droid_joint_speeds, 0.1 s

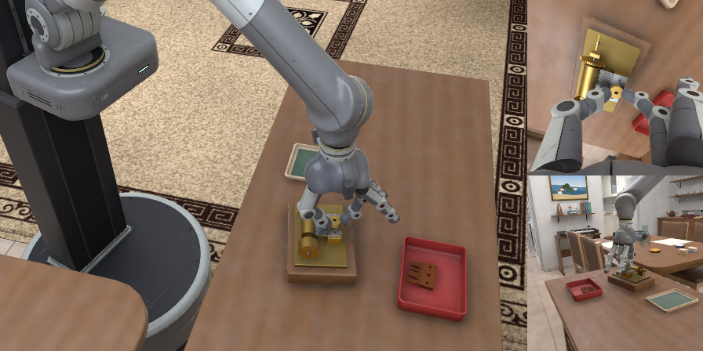R joints 8 44 10 85 -20 56 -59, 712 1 91, 4 5 -100, 69 72 7, 16, tips 0 -18 175, 30 109 169, 0 21 177, -30 107 170. Torso joints 731. Camera 977 -684 898, -38 61 -69, 85 53 0

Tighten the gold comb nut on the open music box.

[-0.10, -0.04, -0.14, 0.05, 0.11, -0.06, 0.49, 0.99, 0.000, 0.000, 0.000, 0.000, 0.000, 0.000, 0.000, 0.000, 0.000, 0.000, 0.000, 0.000, 0.000]
